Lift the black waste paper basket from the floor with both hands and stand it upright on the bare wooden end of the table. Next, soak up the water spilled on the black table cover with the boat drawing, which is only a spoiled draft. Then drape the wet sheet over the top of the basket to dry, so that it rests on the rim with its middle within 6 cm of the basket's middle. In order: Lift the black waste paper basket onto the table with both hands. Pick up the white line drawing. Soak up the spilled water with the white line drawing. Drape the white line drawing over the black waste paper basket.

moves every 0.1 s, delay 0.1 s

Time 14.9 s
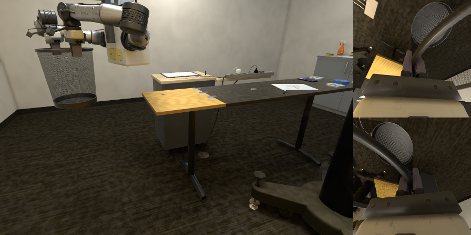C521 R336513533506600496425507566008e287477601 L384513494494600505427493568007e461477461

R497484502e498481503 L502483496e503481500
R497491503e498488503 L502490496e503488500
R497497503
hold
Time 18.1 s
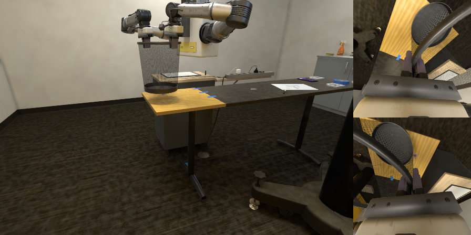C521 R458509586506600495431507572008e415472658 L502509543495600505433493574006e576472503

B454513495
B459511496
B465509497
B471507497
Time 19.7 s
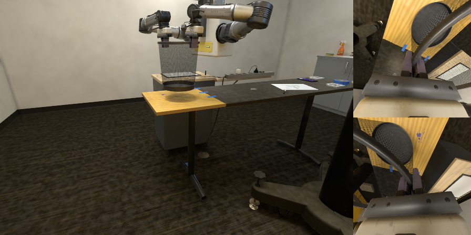C521 R481509596505600495432507573008e440472670 L524509552495600505434493575006e598472511

hold
R499509504500501500500 L498510501500499500500
R499519508 L497520502499498500500
R499528508 L497528502499497499500
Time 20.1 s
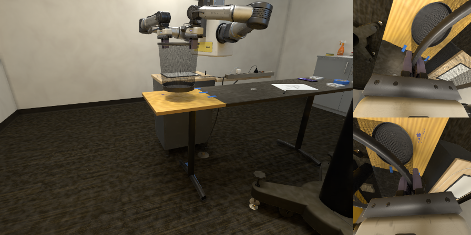C521 R481513598505600494433508574008e439475671 L524513553494600505435492576006e597474511

R499531506501500501500 L498531499
R499526503 L499526497
R499518502 L500518497
R499513502 L501513497
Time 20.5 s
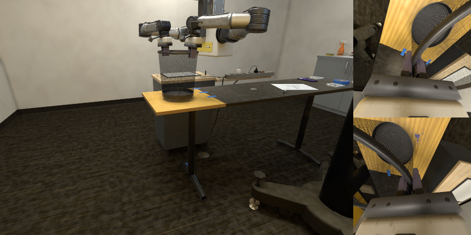C521 R481524599505600495434507574008e438481672 L523524554494600505435493576007e596478510

R500511502501499500528 L501511497499496499529
R500507502 L501506497
L501504497
hold
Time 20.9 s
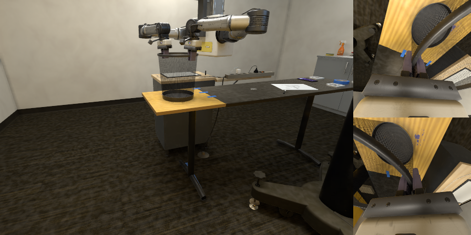C521 R480526599506600495434507574008e438483672 L523526554495600505435493576007e596479510

hold
hold
hold
hold
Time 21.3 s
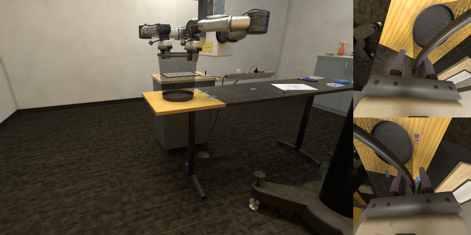C521 R481527599505600496433507574036e438483672 L523527553495600504433494574036e596480510

R500499500500500501507 L500498500500499500507
R500490500 L501490500500500499500
R499479501501500501512 L501480500499500498519
R498468501503500502500 L500469499497500498500e495482502
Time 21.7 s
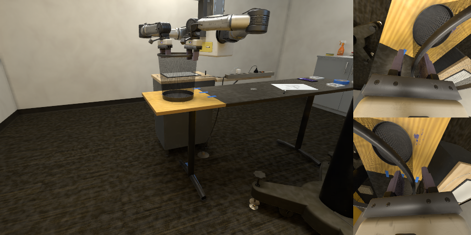C521 R481523599504600496433505574052e438480671 L524523553497600503433495574047e596478511

R499463500503500503509 L500462499497500498513e495478503
R500467500503500502500 L500467499498500498500
R500478501502500501500 L501478500498500498500
R500489501501500501500 L500489501
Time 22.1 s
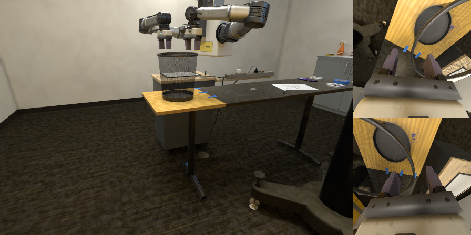C521 R480509600501600500433501574061e440471670 L524510553499600499432500574060e594471511

R500497500 L500496500
hold
hold
hold
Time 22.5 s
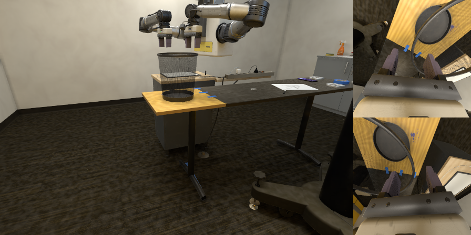C521 R481509600500600500433500574061e440471670 L524508553500600499433500574060e594470512

B497501502
B492502506
B486503510
B481505515
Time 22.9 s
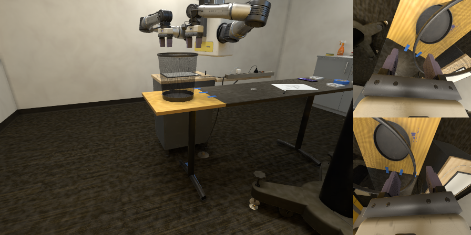C521 R484508599500600500432500573061e443471669 L528508553500600499431500573060e599470513

B475507519
B470509523
B464511526
B459512530
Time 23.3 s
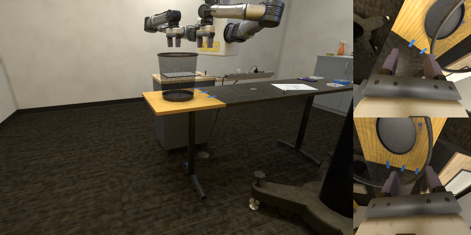C521 R501509598500600500427500568061e455471664 L548508554500600499427500568060e621470520

B455515533
B452519536
B448521540
B444523542
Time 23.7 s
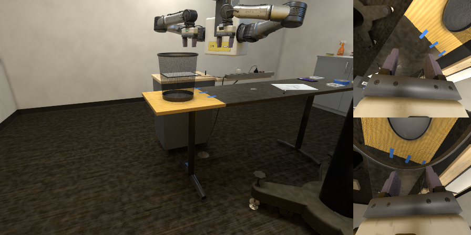C521 R529508597500600500420500560061e476471658 L581508559500600499420500560060e657470532

B441527544
B440531546
B439534547
B439537548
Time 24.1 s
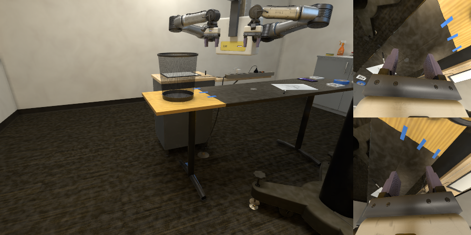C521 R568509597500600501413500549061e507471651 L624508567500600499412500548060e703470551

B439540549
B440542550
B441544550
B444546549
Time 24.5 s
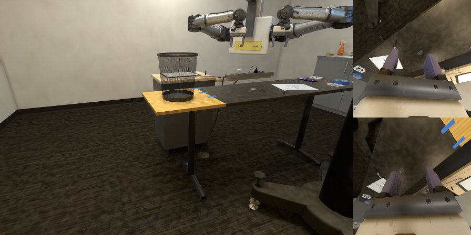C521 R611509600500600501406500535061e542471643 L671509578500600499406500534060e752470574

B447548548
B450548547
B454548546
B458547544
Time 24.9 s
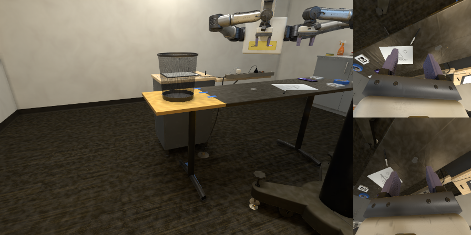C521 R653509604500600501402500521061e579471637 L716509591500600499402500521060e796470598

B461545541
B466543538
B470541536
B474537533
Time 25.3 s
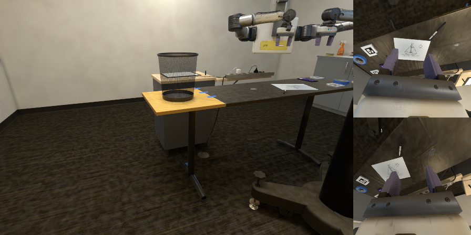C521 R688509608500600501400500510061e610471632 L752509603500600499400500509060e831470620

B477534529
B481530525
B485526522
B488521518
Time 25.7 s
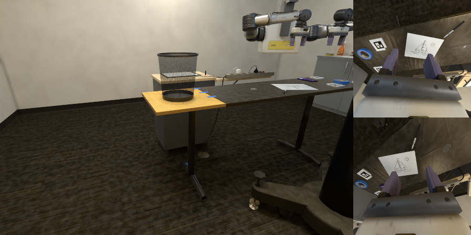C521 R711509612500600501400500502061e632471630 L775509612500600499400500501060e853470635

B491517514
B494512510
B496506505
hold
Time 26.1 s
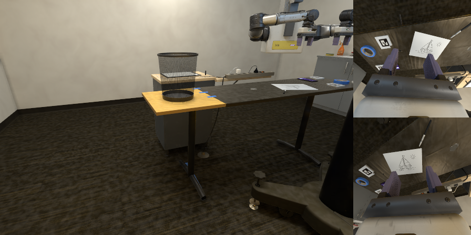C521 R720509614500600501400500498061e641471629 L784509615500600499400500498060e861470641

hold
hold
hold
hold
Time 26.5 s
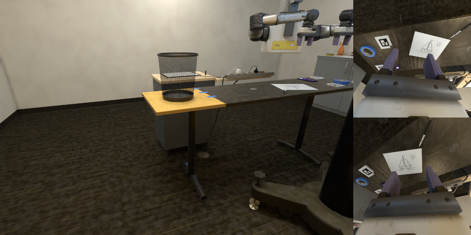C521 R720509613500600501400500498061e640471629 L784509615500600499400500498060e861470641

hold
hold
R502505503500496500500
R504511507500492500505
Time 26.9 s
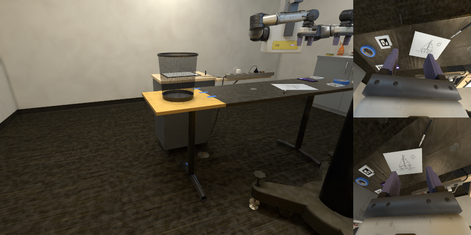C521 R720509614500600501400500496061e640471629 L784509615500600499400500498060e861470641

R506516511500487500500
R508519514500484500504
R509521515500482500500
R509520516500482500503
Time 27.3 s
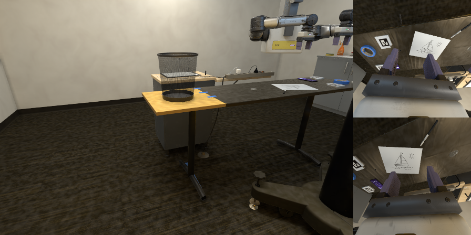C521 R723517619500600500403500474065e642476627 L784509615500600499400500498060e861470641

R509520516500482500500
R509519515500482500504
R509519515500482500500
R509518516500482500503
